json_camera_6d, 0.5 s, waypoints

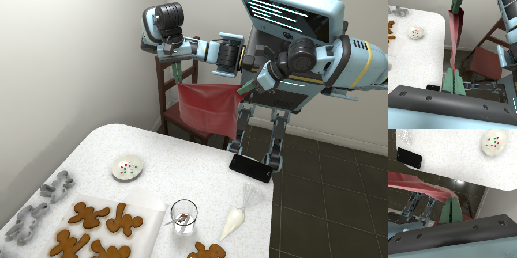R -57 -182 804, 9 79 60, -99 15 -5, 2. L 163 -131 745, -61 32 72, 45 -61 65, 2. Camera 722, 4 -71 -70
{"right": {"position": [-0.057, -0.182, 0.804], "rotation": [0.129, 0.589, -0.798, -0.988, 0.146, -0.052], "gripper": 0.002}, "left": {"position": [0.163, -0.131, 0.745], "rotation": [-0.651, -0.723, -0.231, 0.450, -0.612, 0.650], "gripper": 0.002}}

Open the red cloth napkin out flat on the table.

{"right": {"position": [-0.058, -0.183, 0.807], "rotation": [0.138, 0.593, -0.794, -0.987, 0.150, -0.060], "gripper": 0.003}, "left": {"position": [0.164, -0.134, 0.747], "rotation": [-0.654, -0.722, -0.227, 0.453, -0.614, 0.646], "gripper": 0.000}}
